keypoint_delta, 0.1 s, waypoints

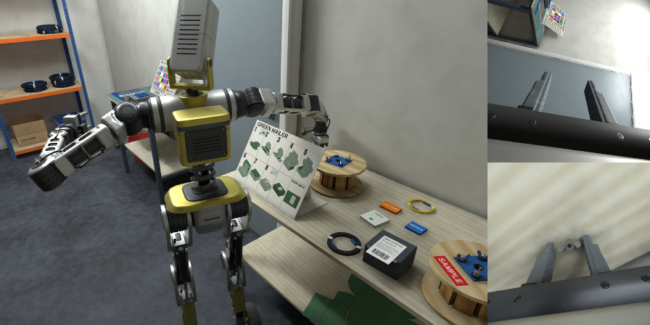R 374 802 1631, 0 100 0, -24 0 97, 41. L -685 491 1387, 7 0 100, 0 -100 0, 50. Base. Camera 1620, -1 46 89, 100 2 0

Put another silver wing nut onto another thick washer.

R500498500491500538510500460 L500500499 B500500500
